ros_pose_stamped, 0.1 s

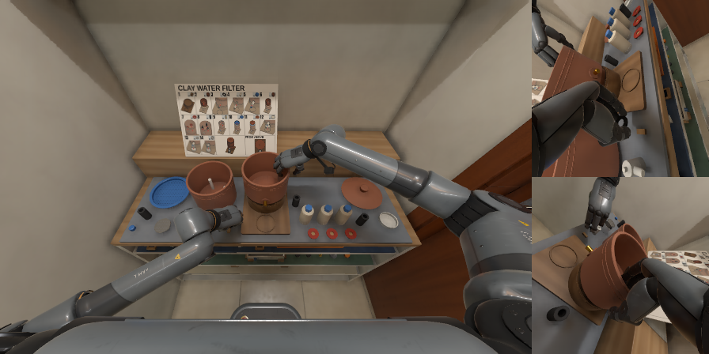R 587 -88 191, 26 0 -97, 0 100 0, 36, tips 17 20 123, 26 73 125, 6 74 124, -15 73 121. L 417 131 91, 24 19 -95, -54 84 4, 20, tips 16 -26 124, 25 -61 124, 6 -64 125, -13 -42 57. Base. Head 0 50. Camera 127 0 712, 64 0 -77, 0 -100 0
right_pose: {position: {x: 0.5875, y: -0.0879, z: 0.1911}, orientation: {x: -0.001, y: 0.992, z: 0.001, w: 0.129}}
right_gripper: {position: 0.0365}
right_thumb: {thumb_x: 0.0165, thumb_y: 0.0205, thumb_z: 0.1234}
right_index: {index_x: 0.0259, index_y: 0.0733, index_z: 0.1249}
right_middle: {middle_x: 0.0056, middle_y: 0.0736, middle_z: 0.1243}
right_ring: {ring_x: -0.0150, ring_y: 0.0734, ring_z: 0.1206}
left_pose: {position: {x: 0.4167, y: 0.1307, z: 0.0911}, orientation: {x: -0.273, y: 0.949, z: 0.060, w: 0.145}}
left_gripper: {position: 0.0199}
left_thumb: {thumb_x: 0.0162, thumb_y: -0.0259, thumb_z: 0.1235}
left_index: {index_x: 0.0248, index_y: -0.0610, index_z: 0.1245}
left_middle: {middle_x: 0.0056, middle_y: -0.0636, middle_z: 0.1250}
left_ring: {ring_x: -0.0135, ring_y: -0.0421, ring_z: 0.0571}
base: {forward: 0.0000, left: 0.0000, turn_left: 0.000}
head: {pan: 0.000, tilt: 0.873}

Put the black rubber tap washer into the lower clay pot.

right_pose: {position: {x: 0.5876, y: -0.0877, z: 0.1910}, orientation: {x: -0.001, y: 0.992, z: 0.001, w: 0.129}}
right_gripper: {position: 0.0366}
right_thumb: {thumb_x: 0.0166, thumb_y: 0.0206, thumb_z: 0.1235}
right_index: {index_x: 0.0262, index_y: 0.0735, index_z: 0.1249}
right_middle: {middle_x: 0.0056, middle_y: 0.0744, middle_z: 0.1240}
right_ring: {ring_x: -0.0153, ring_y: 0.0732, ring_z: 0.1207}
left_pose: {position: {x: 0.4173, y: 0.1222, z: 0.0986}, orientation: {x: -0.232, y: 0.949, z: 0.081, w: 0.196}}
left_gripper: {position: 0.0049}
left_thumb: {thumb_x: 0.0175, thumb_y: -0.0367, thumb_z: 0.1208}
left_index: {index_x: 0.0238, index_y: -0.0549, index_z: 0.1226}
left_middle: {middle_x: 0.0056, middle_y: -0.0573, middle_z: 0.1227}
left_ring: {ring_x: -0.0133, ring_y: -0.0417, ring_z: 0.0574}
head: {pan: 0.003, tilt: 0.872}
